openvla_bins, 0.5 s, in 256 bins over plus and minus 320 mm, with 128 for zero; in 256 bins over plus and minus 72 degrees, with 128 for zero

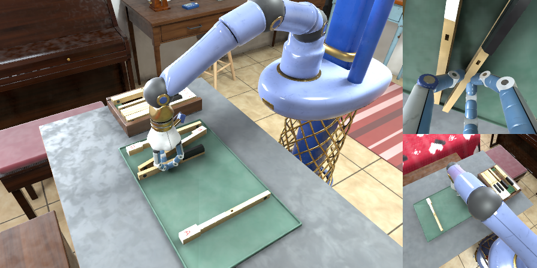R -103 90 894, 0 76 65, 50 56 -66, 6, tips 0 -17 146, 6 6 143, -5 6 144. Base. Camera 675, 0 -76 -65

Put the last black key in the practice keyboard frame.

128 120 121 128 128 128 59 128 130 126 126 127 126 130 127 126 128 128 128
